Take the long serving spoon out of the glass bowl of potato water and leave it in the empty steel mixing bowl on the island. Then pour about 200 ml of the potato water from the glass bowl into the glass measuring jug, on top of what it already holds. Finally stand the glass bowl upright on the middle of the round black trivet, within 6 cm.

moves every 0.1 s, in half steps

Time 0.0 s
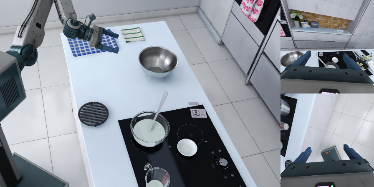C548 R390806369534594498429524434110e284731362 L494753552594533501504491400110e406722633

R498498501 L496498502
L499498503
L502498504498500501500
L509496505496500500500
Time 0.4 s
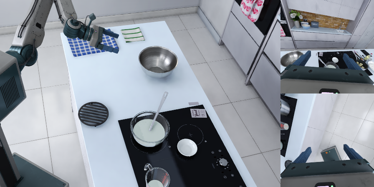C548 R390806369534594498429524434110e284731362 L494753552594533501504491400110e406723633

L516496506493500499500
L524496508490498498500
L533498513486498498500
L544498517484496499500
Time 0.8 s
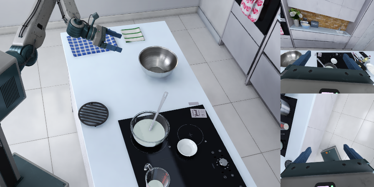C548 R390806369534594498429524434110e284731362 L498753553594533500505485401110e409727635

L552502519479496499500
L561506524478494500500
L567512528476494501500
L573520531474492501500
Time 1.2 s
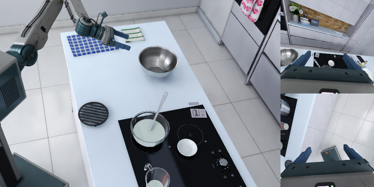C548 R390806369534594498429524434110e284731362 L508754556594533499508474404110e417740639

L577530536472490502500
L583544538471488505500
L586556540470488506500
L589570541469486509500e565658491
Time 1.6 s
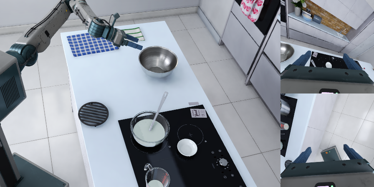C548 R390806369534594498429524434110e284731362 L520760561594535499513461409110e426759640

L588588539469486510500e564666480
L585604539471484514500e554654469
L579618530472484516500e550658460
L574630524474484519500e544660450
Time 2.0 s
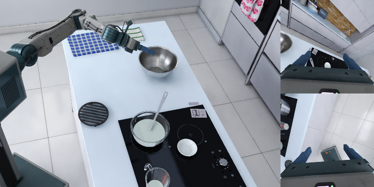C548 R390806370534594498429524434110e284731362 L536778568591542500525446419110e436785637

L568642516475484521500
L559652507476484523500
L550660498476484525500
L540662487479486526500
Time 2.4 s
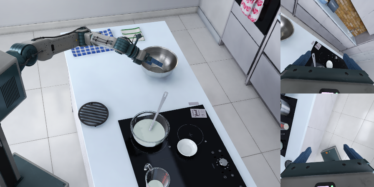C548 R390806369534594498429524434110e284731362 L545798569586552501537441428110e441808628

L532662480482488527500
L522656472484490526500
L515648466487492524500
L506638462489492523500
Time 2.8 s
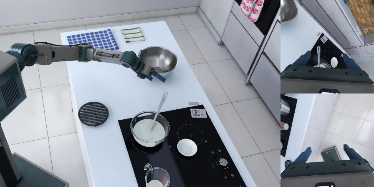C548 R390806369534594498429524434110e284731362 L550827565576565500551440438110e442828615

L499624461490494520500
L495610462492496520500
L492592466493496517500
L492576470494498514500
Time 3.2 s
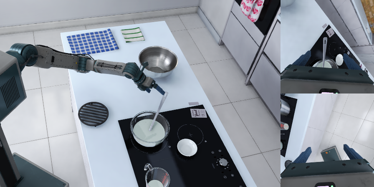C548 R390806369534594498429524434110e284731362 L550844559569572499558443442110e442840605

L493556477494498512500
L494536483
L496518491
hold
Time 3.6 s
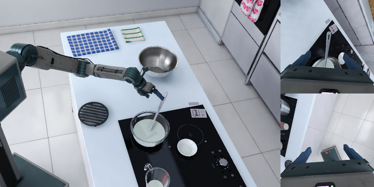C548 R390806369534594498429524434110e284731362 L550850556566575498561445443110e441844600

hold
L496498502
hold
R496498502
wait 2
L496496502
hold
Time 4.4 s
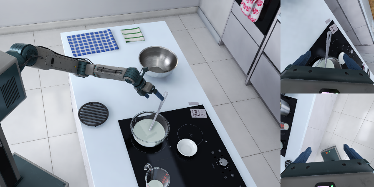C548 R390806369534594498429524434110e284732362 L549851556566575498561445443110e441844600

L496494502
L496496502
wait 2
L504504500500500500463
L513512500500500500460
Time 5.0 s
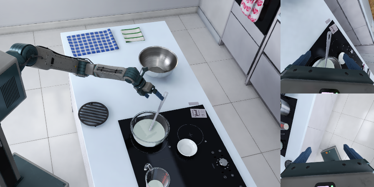C548 R390806369534594498429524434110e284732362 L549851556566575498561445443110e441844600

L529530499500500500460
L544544499
L555558498500500500460
L556564497500500500460
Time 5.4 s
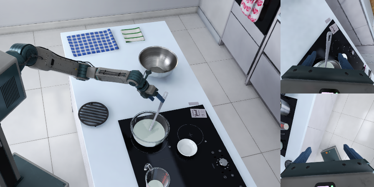C548 R390806369534594498429524434110e284732362 L555857556566575498561445443067e443846595

L550560498500500500475
L539550499
L527534500
L516520501
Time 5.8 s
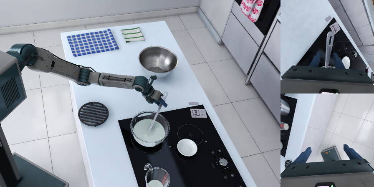C548 R390806369534594498429524434110e284732362 L563866556565576498561445443042e445848588

hold
L503504501
hold
L499498503499500498460
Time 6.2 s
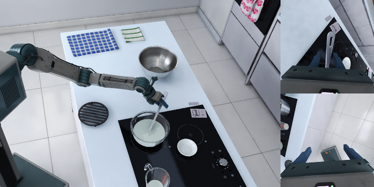C548 R390806369534594498429524434110e284732362 L564867555566575498561445443042e445849587

L498496501499500498460
L498496501499500498460
L498496501500500500464
hold
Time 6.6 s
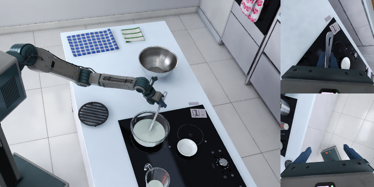C548 R390806369534594498429524434110e284732362 L564867555566575497561444443002e445849587

hold
hold
hold
hold
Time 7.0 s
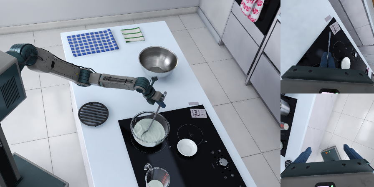C548 R390806369534594498429524434110e284732362 L564867555566575497561445443001e445849587

hold
hold
hold
hold
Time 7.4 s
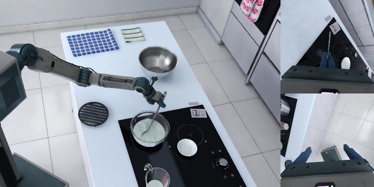C548 R390806369534594498429524434110e284732362 L564867555566575497561445443001e445849587

hold
hold
L499488503
L499472503
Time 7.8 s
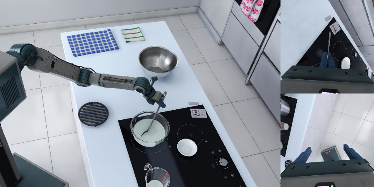C548 R390806369534594498429524434110e284732362 L564867555566575497561445443001e445849587

L500446500
L499418498
L497394499
L494378505500498500500
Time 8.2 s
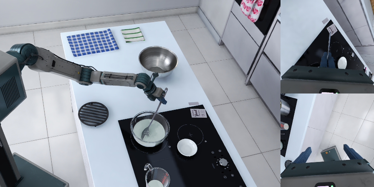C548 R390806370534594498429524434110e284732362 L564859555566575498561445443001e448846588

L491382522500492500500
L486396540500484500500
L480420568503474501500
L473444591503466501500
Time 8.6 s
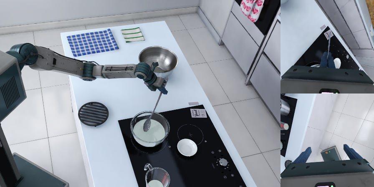C548 R390806369534594498429524434110e284732362 L563840560566575502564445447001e452839591

L467462611504460500500
L464474622504454500500
L460478628504452500500
L458480629505452502500
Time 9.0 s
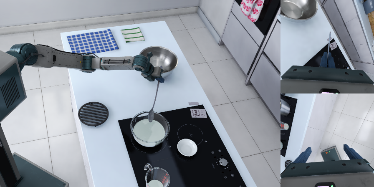C548 R390806370534594498429524434110e284732362 L558836578563575519575446462001e449834603

L458482629505452502500
L458482629505452502500
L459484627504450500500
L459484627504450500500
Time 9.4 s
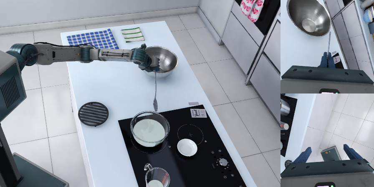C548 R390806370534594498429524434110e284732362 L552834596557575535582447479001e445826614

L456486626505450502500
L456484624505450502500
L455486622505450502500
L455486622504452500500
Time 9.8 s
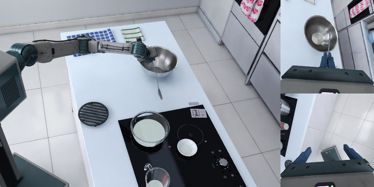C548 R390806370534594498429524434110e284732362 L546832616544574551585448501001e442818623

L454484625504452500500
L452480626504452500500
L452478626505450502500
L451478624505450502500
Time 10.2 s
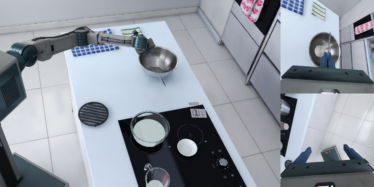C548 R390806370534594498429524434110e284732362 L538830638527572564582448524001e439808629

L450478622504450500500
L451480619506452499500
L453490614506456499500
L457506608504462500500
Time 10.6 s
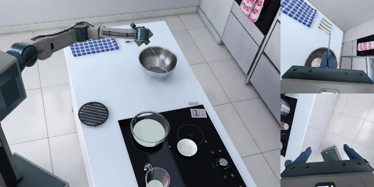C548 R390806370534594498429524434110e284731362 L531827657508570571573447544001e438803632

L461530594503470501500
L468552580502480499500
L473568564502488499500
L480572550
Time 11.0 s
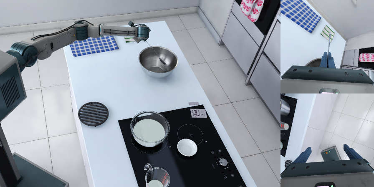C548 R390806370534594498429524434110e284731362 L526833670499569572567447552001e436802633

L485560534
L488542521
hold
L495506503
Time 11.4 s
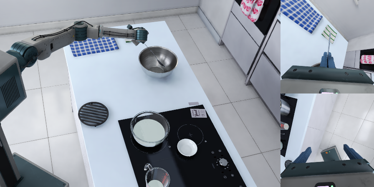C548 R390806370534594497429523434110e284731362 L524843676498569572566447553001e435803634

hold
hold
hold
hold
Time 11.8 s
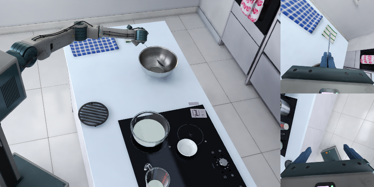C548 R390806370534594498429524434110e284731362 L524843676498569572566447553001e435803634

hold
L496494497
hold
hold
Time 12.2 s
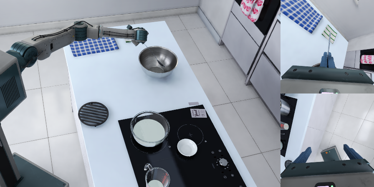C548 R390806370534594497429523434110e284731362 L524843676498569572566447553001e435803634

hold
hold
L496504500
L496516500
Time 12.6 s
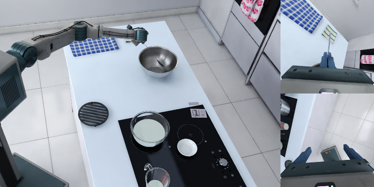C548 R390806370534594498429523434110e284731362 L524843675498569572566447553001e435803634

L496536500
L497552499
L497566499
L498570496
